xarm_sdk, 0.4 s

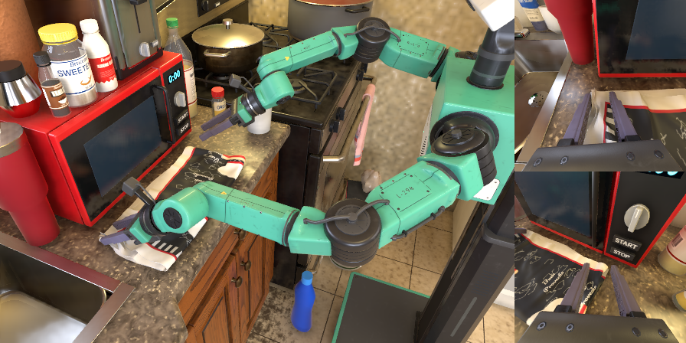R 668 108 77, 77 36 -53, 42 -91 0, 40. L 703 459 17, 83 5 -56, 9 -100 3, 34. Camera 202 842 622, 31 -72 -62, -92 -39 0
right.set_servo_cartesian([667.6, 107.8, 77.2, -179.6, -57.9, 24.4])
right.set_gripper_position(425)
left.set_servo_cartesian([703.1, 458.7, 16.5, 176.5, -55.8, 7.9])
left.set_gripper_position(359)

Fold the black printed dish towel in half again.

right.set_servo_cartesian([667.9, 107.8, 77.1, -179.5, -57.9, 24.3])
left.set_servo_cartesian([704.8, 444.5, 15.2, 176.6, -55.8, 7.8])
left.set_gripper_position(147)
